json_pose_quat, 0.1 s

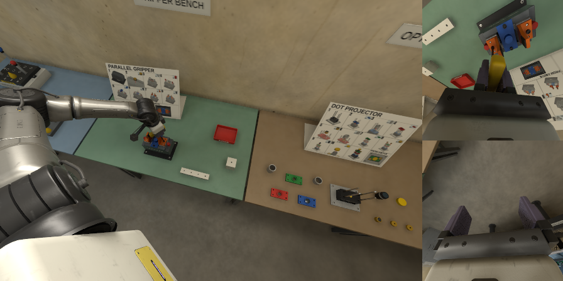R 368 -455 409, 0 0 -100, 0 -100 0, 94. L 305 500 221, 0 0 -100, 10 100 0, 17. Base. Head 45 64. Camera 204 44 941, 31 31 -90, 71 -71 0
{"right": {"position": [0.368, -0.455, 0.409], "rotation": [0.000, -1.000, 0.000, 0.000], "gripper": 0.094}, "left": {"position": [0.305, 0.500, 0.221], "rotation": [0.000, -0.049, -0.999, 0.002], "gripper": 0.017}, "base": [0.000, 0.000, 0.000], "head": [0.784, 1.119]}

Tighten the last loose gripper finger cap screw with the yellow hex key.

{"right": {"position": [0.368, -0.456, 0.409]}, "left": {"position": [0.306, 0.500, 0.220], "rotation": [-0.001, -0.308, -0.951, 0.000], "gripper": 0.008}}
